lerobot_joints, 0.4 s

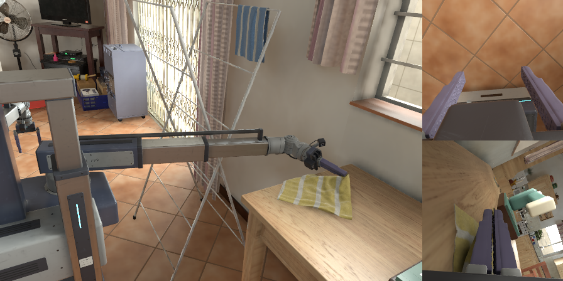R joints 106 214 214 92 66 29, -417 -997 805, -99 -13 -3, -9 49 87, 2. L joints -19 120 120 0 -90 19, 654 -42 577, 0 0 -100, 0 -100 0, 80. Torso joints 325. Camera -990 -148 1343, 78 -45 -43, -47 -88 5
{"right_j1.pos": 106.1, "right_j2.pos": 214.0, "right_j3.pos": 214.0, "right_j4.pos": 92.0, "right_j5.pos": 66.4, "right_j6.pos": 28.8, "right_grip.pos": 2, "left_j1.pos": -19.2, "left_j2.pos": 119.9, "left_j3.pos": 119.9, "left_j4.pos": 0.1, "left_j5.pos": -90.0, "left_j6.pos": 19.2, "left_grip.pos": 100, "t1.pos": 325.2}

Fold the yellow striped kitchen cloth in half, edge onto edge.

{"right_j1.pos": 105.6, "right_j2.pos": 226.2, "right_j3.pos": 226.2, "right_j4.pos": 96.6, "right_j5.pos": 69.7, "right_j6.pos": 19.4, "right_grip.pos": 0, "left_j1.pos": -19.2, "left_j2.pos": 119.9, "left_j3.pos": 119.9, "left_j4.pos": 0.1, "left_j5.pos": -90.0, "left_j6.pos": 19.2, "left_grip.pos": 100, "t1.pos": 325.2}
